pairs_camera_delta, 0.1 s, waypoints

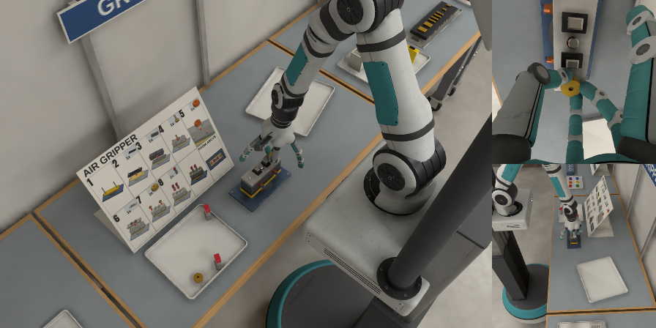R 79 -31 1384, -12 60 79, 4 -80 60, 18, tips 0 -17 146, 89 -29 145, 10 11 145, -9 17 146, -89 -29 145. Base. Camera 1217, 1 -58 -81

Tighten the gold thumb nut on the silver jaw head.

position x=+2 y=+0 z=+0 rotation rx=-0.3 ry=+0.6 rz=+0.6 grip=-15 thumb thumb_x=+2 thumb_y=+23 thumb_z=-14 index index_x=+0 index_y=+0 index_z=+0 middle middle_x=-15 middle_y=-7 middle_z=-9 ring ring_x=+1 ring_y=-29 ring_z=-16 little little_x=+0 little_y=+0 little_z=+0 | base forward=+0 left=+0 turn_left=+0.0
